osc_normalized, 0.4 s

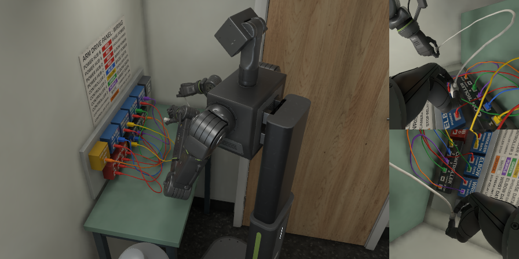R 510 -263 1059, 69 -47 -55, 56 83 0, 6, tips 15 26 90, 16 51 92, 6 38 53, -8 36 46, -18 35 43. L 445 -47 1049, 75 26 -61, -32 95 0, 6, tips 14 -26 90, 15 -51 92, 5 -38 52, -9 -36 46, -19 -35 42. Base. Camera -384 962 1975, 45 -66 -60, -83 -56 0

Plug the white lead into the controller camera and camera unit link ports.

[0.450, 0.078, -0.048, -0.010, 0.025, 0.372, 1.00, 0.002, 0.036, -0.024, 0.005, -0.033, -0.030, 0.000, 0.000, 0.000, 0.000, 0.000, 0.000, 0.000, 0.000, 0.000, 0.186, -0.329, -0.142, 0.000, -0.023, 0.028, 1.00, 0.006, -0.041, -0.024, 0.011, 0.041, -0.027, 0.000, 0.000, 0.007, 0.000, 0.000, 0.000, 0.000, 0.000, 0.000, 0.000, 0.000, 0.000]
